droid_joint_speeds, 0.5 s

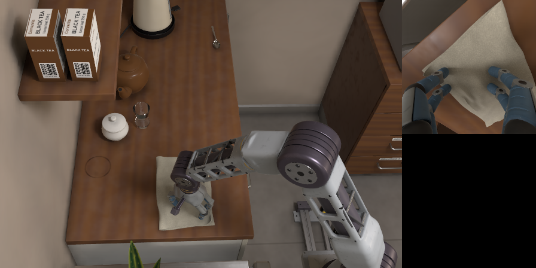R joints 29 29 112 -11 40 11, 724 -272 897, -6 -10 -99, 85 -52 0, 72, tips 18 -44 147, 18 44 146, -18 44 146, -18 -44 147. Torso joints 378. Camera 781 403 2211, -6 -58 -81, -100 5 4

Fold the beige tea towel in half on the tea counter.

[0.00, -0.03, 0.06, -0.01, -0.03, 0.01, 0.31, 0.000, -0.018, 0.000, 0.000, 0.019, -0.001, 0.000, 0.015, 0.000, 0.000, -0.015, 0.000, 0.000]
